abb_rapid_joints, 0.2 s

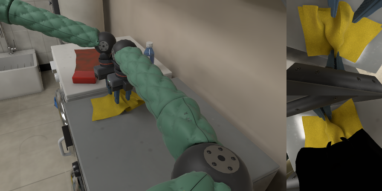R joints 84 -14 -89 74 85 -82 -9, 644 461 54, -2 14 -99, 99 12 0, 37. L joints -39 102 24 111 100 -67 -58, 631 562 30, 2 -14 -99, -99 -12 0, 4. Torso joints 620. Camera 409 -194 560, 36 73 -58, 90 -43 3
T_ROB_R: MoveAbsJ [84.2,-14.2,-89.3,73.7,84.8,-82.0,-9.1], vmax, fine, tool0;
T_ROB_R: g_MoveTo 36.5;
T_ROB_L: MoveAbsJ [-39.2,102.2,24.0,111.2,99.8,-67.0,-58.2], vmax, fine, tool0;
T_ROB_L: g_MoveTo 3.6;
Set_torso [620.5];

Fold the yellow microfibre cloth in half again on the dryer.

T_ROB_R: MoveAbsJ [84.2,-14.8,-89.2,73.1,84.7,-82.0,-9.3], vmax, fine, tool0;
T_ROB_R: g_MoveTo 28.0;
T_ROB_L: g_MoveTo 0.0;
